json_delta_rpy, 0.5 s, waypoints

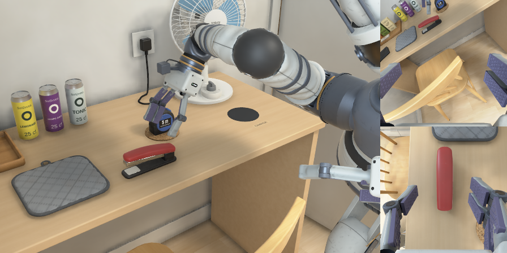R 349 -416 862, 54 0 -84, -1 -100 0, 80. L 343 60 970, -2 -86 -51, -86 27 -43, 120. Camera 820 348 1344, -52 -71 -48, -81 59 0

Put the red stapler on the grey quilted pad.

{"right": {"position": {"x": 48.2, "y": -0.4, "z": -73.9}, "rotation": {"roll": 0.0, "pitch": -0.1, "yaw": 0.6}}, "left": {"position": {"x": 0.1, "y": 0.0, "z": -0.1}}}
